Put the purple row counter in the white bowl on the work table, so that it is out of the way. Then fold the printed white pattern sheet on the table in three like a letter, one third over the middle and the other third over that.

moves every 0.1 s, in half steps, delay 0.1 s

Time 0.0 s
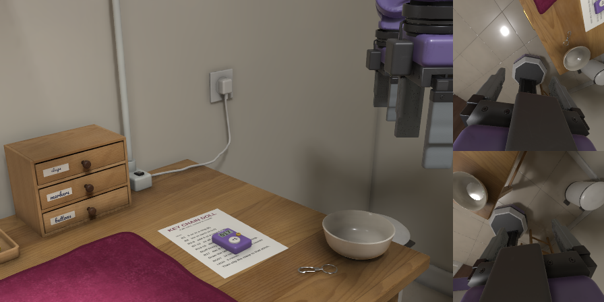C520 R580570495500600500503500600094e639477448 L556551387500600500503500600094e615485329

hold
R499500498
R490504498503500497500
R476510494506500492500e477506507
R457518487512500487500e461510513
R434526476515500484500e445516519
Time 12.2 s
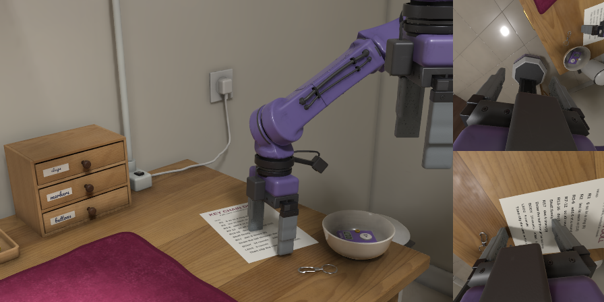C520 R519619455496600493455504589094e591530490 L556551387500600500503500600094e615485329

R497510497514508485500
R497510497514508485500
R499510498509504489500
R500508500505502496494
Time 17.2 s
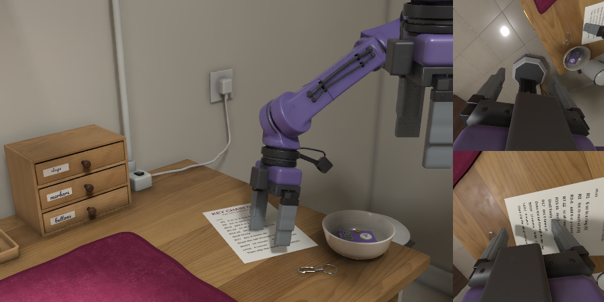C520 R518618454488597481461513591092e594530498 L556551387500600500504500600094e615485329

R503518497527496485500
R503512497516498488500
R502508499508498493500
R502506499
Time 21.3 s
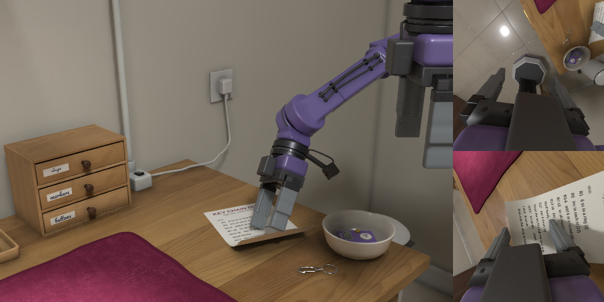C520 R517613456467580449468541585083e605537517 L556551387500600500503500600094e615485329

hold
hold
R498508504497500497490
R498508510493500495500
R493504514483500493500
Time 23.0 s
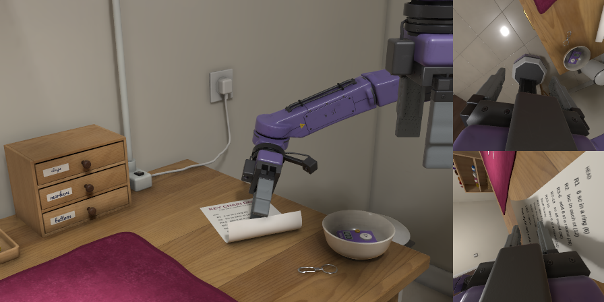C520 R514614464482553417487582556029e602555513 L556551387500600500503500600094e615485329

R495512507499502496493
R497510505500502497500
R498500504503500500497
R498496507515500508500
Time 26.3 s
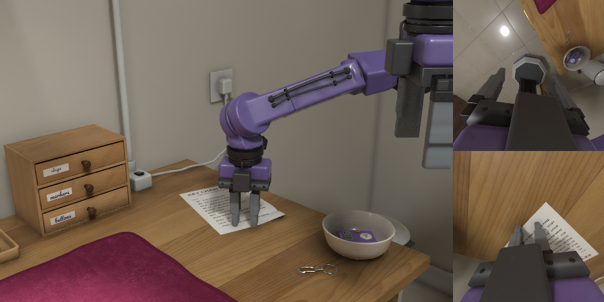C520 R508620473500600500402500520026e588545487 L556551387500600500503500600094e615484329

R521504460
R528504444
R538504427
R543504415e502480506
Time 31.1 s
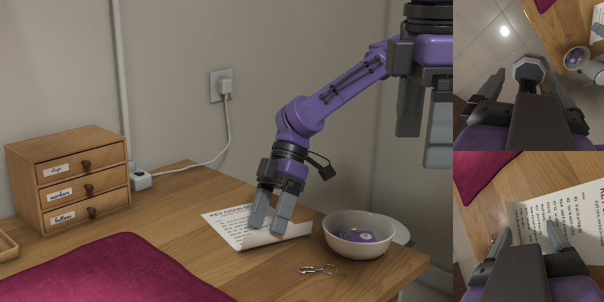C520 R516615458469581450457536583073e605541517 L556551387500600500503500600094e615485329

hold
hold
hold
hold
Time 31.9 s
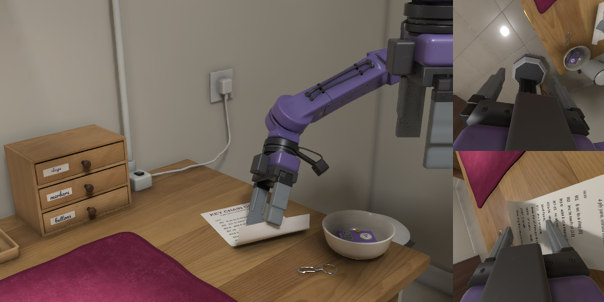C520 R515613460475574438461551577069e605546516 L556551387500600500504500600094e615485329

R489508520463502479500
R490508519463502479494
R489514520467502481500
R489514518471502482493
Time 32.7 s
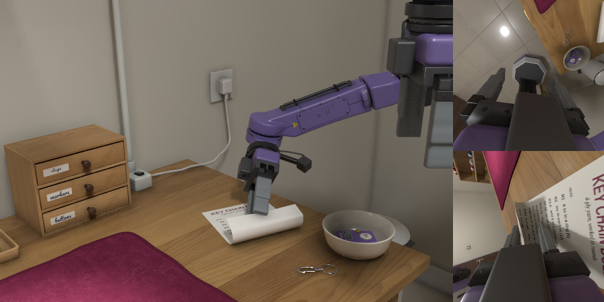C520 R513613465487553416477580555039e599558507 L556551387500600500504500600094e615485329

R497520508496502495500
R497516505499502496494
hold
hold
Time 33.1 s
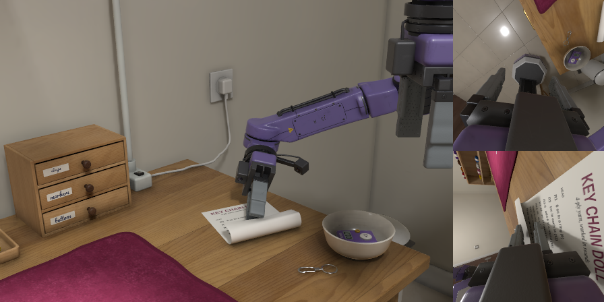C520 R512615466488550414481584551024e598561504 L556551387500600500503500600094e615485329

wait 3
R498506501
R498502501
R498500501
R497496503504500502500
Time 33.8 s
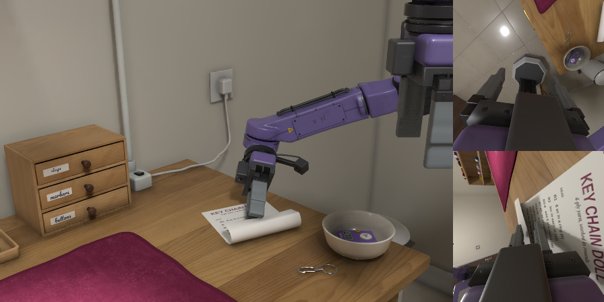C520 R512615466488550414481584551025e598560504 L556551387500600500503500600094e615485329

R497494505514504509500
R497492508526508517500
R495490512538508525500
R495490515548504527500e531442550
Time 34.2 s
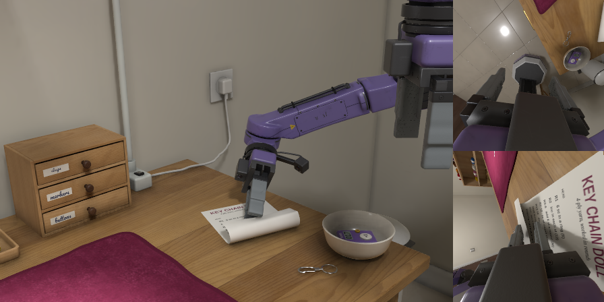C520 R511614467483557419478578559026e601554512 L555551387500600500504500600094e615485329

R493492517553498528500e522444534
R492492518556490528500e511446519
R490492516558478529500e500448503
R489488515558464529500e491454489
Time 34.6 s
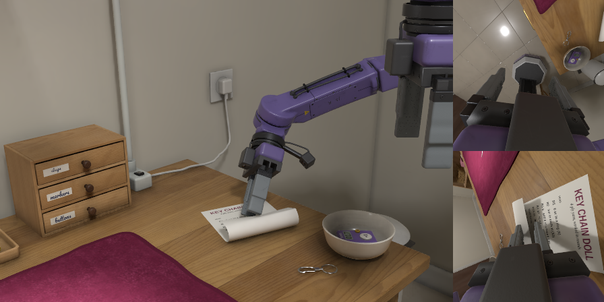C520 R510613470473575439466552578026e604545516 L556551387500600500503500600094e615485329

R489488509556446528500e479470476
R490488506552432526500
R493490504547424523500
R493490501541420520500
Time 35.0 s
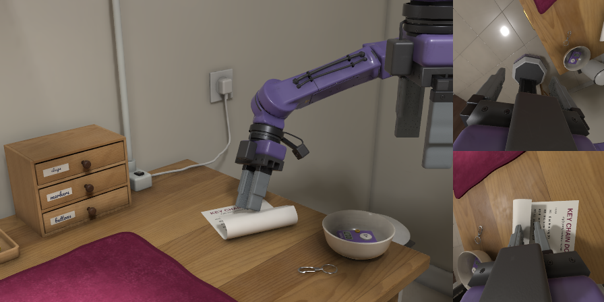C520 R509611472476587457435518573026e601541512 L556551387500600500504500600094e615485329

R496492498535420512500
R499496496529422506500
R502502496530434498500
R503506495530448495500
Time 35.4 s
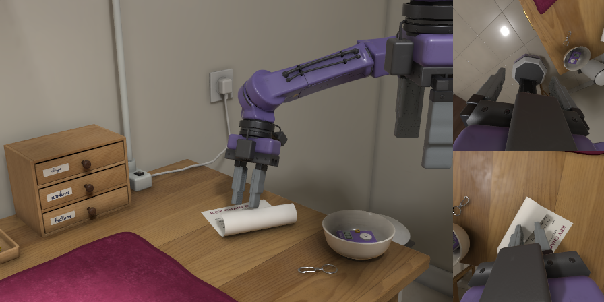C520 R508610471487593466407501538026e595541503 L556551387500600500503500600094e615485329

R502506496522468494500
R502502499513484497500
hold
hold
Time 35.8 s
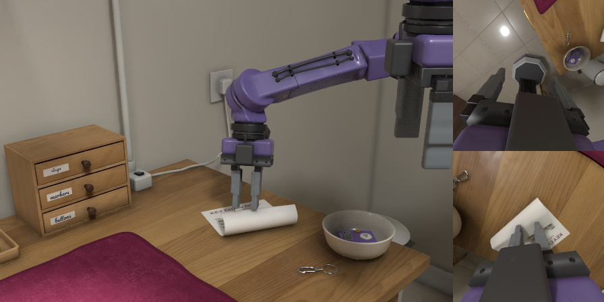C520 R508610471495597476402500519026e592541497 L556551387500600500503500600094e615485329

R500500500
hold
R497502497
R495504497500502500500
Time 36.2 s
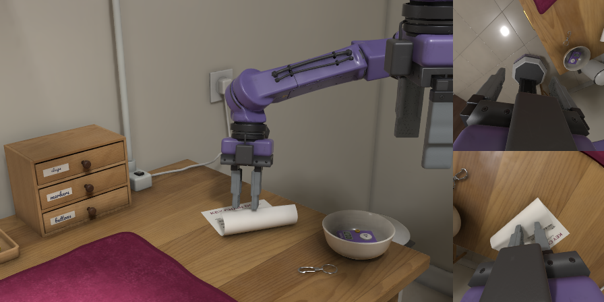C520 R508610471495597476402500519026e592541497 L556551387500600500503500600094e615485329

R492506497
R490510498503502500500
R493514498504500499500
R494516500506500500500
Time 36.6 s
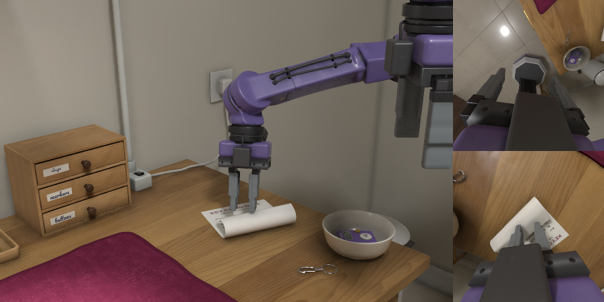C520 R507612471495597478402500520026e591543494 L556551387500600500503500600094e615485329

R499514498504500499500
hold
hold
hold
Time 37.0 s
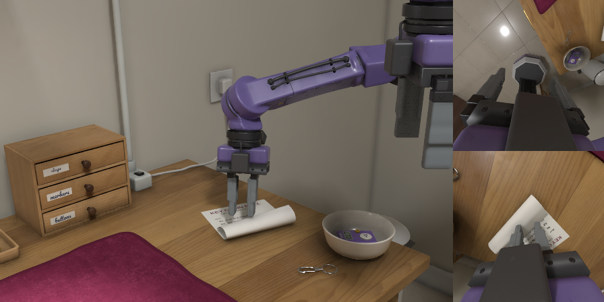C520 R506614470496598479402500520026e590543493 L556551387500600500503500600094e615485329

hold
R500508500510500499500
R500516500519500497500
R500522500524500495500
R499524498526500493500
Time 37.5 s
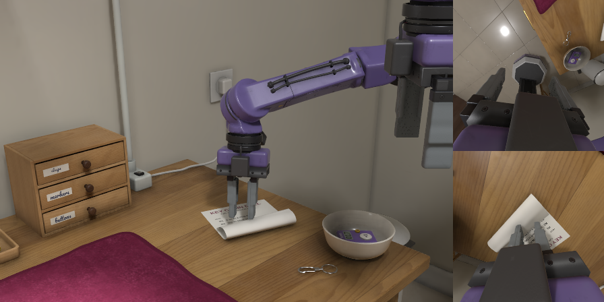C520 R506616470497599487402500520026e589544490 L556551387500600500503500600094e615485329

R498522501524500495500
R498518501519500497500
R498516501511500498500
R500514500
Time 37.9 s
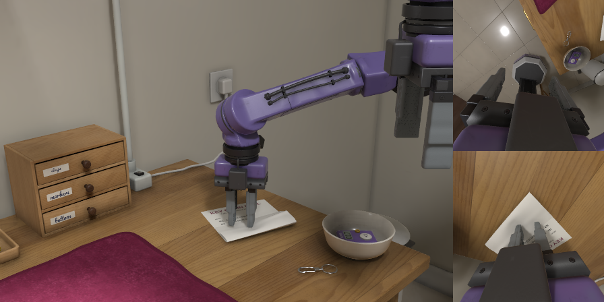C520 R506619471500600499402500520026e587546483 L556551387500600500503500600094e615485329

hold
hold
hold
hold
R511504498500492500500
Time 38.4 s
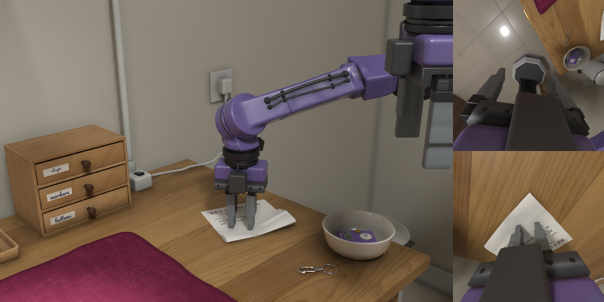C520 R506620471500600500402500520026e587546482 L556551387500600500504500600094e615485329

R522504494500480500500e510484542
R542504490500462500500e521474567
R561504484500446500500e526472578
R575504482500436500500
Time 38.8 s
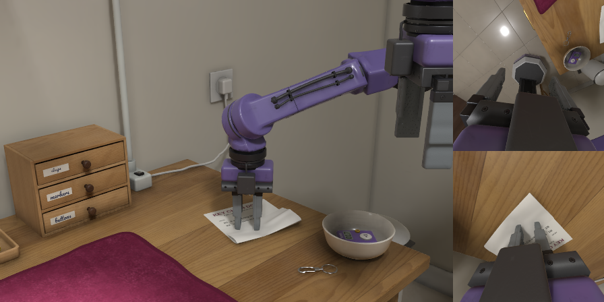C520 R510620470500600500400500507026e588544488 L556551387500600500503500600094e615485329

R578504483500434500500
R566504485499444498500
R549502489499458496500
R529500493504476480500
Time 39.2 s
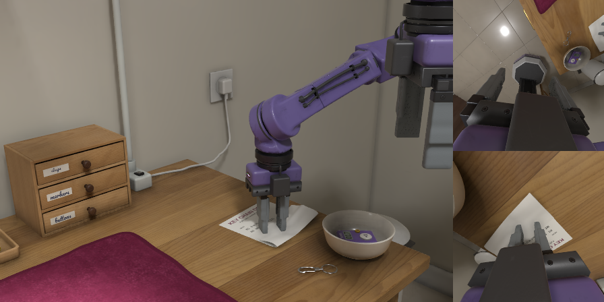C520 R522620467500600500404500472026e594539500 L556551387500600500504500600094e615485329

R513496497512488463500
R507494499518496450500
R509492498519498446506
R520490501514500458500
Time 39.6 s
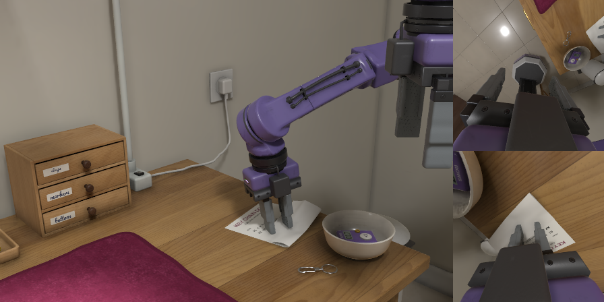C520 R524618467523597509409525466032e588542487 L556551387500600500503500600094e616485329

R528490505509500476521
R535492512502500496500
R534500515496500511526e524468582
R527506513490500525500
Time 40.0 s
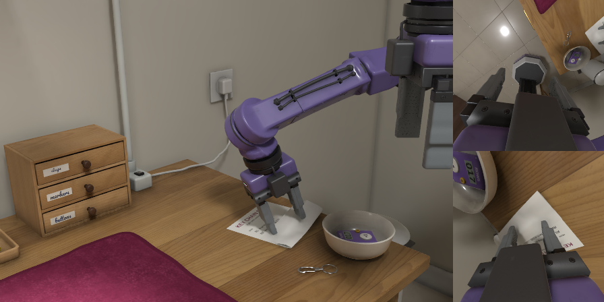C520 R529616468530595512411532467079e589540488 L556551387500600500504500600094e615485329

R519520507486500533508
R508522503486500536500
R506522500488500535500
R504518502490500528500
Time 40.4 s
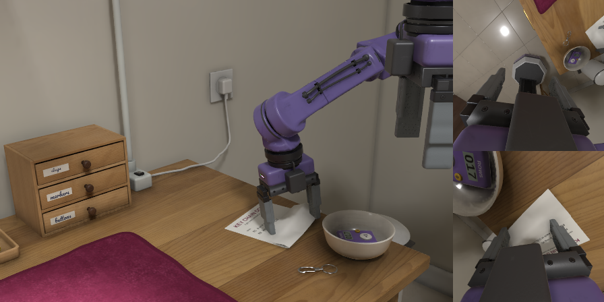C520 R531619469509599504407510465087e596537504 L556551387500600500503500600094e615485329

R503514500491500521500
R503502500
R502486499497498505500
R502464499498496501500
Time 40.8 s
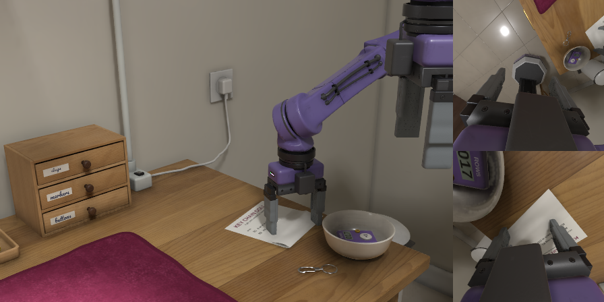C520 R532620469500600500406500465087e599536509 L556551387500600500503500600094e615485329

R503448497500488500497
R510448494500470500500e509488511
R516462488500448500481
R522482483500428500500
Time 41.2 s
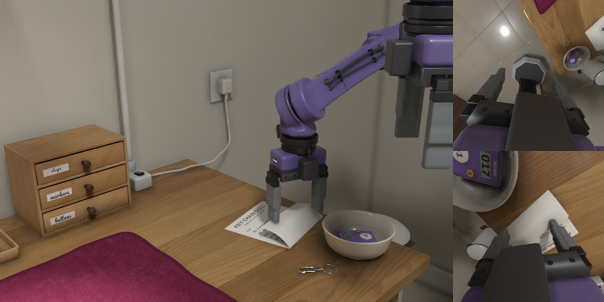C520 R533612468500600500413500451087e601534511 L556551387500600500504500600094e615485329

R525498483500422500460
R521516484500432500460
R515530490500452500472
R509538495500474500500
